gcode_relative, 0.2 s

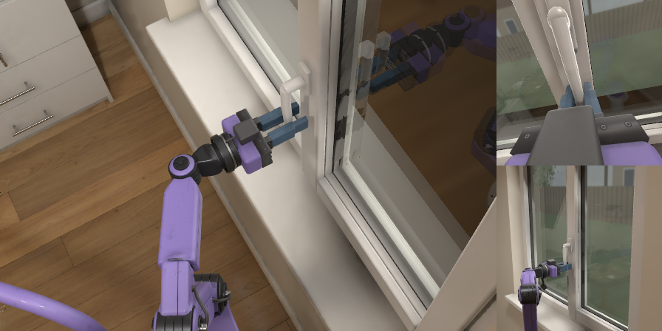R 391 -31 1364, 69 -72 0, -72 -69 -2, 21. Camera -186 -200 2408, 40 19 -90, 28 -96 -8

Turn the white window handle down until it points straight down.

G91 G1 X0.3 Y0.2 Z-0.1 A0.2 B-0.2 C0.0 S0.0
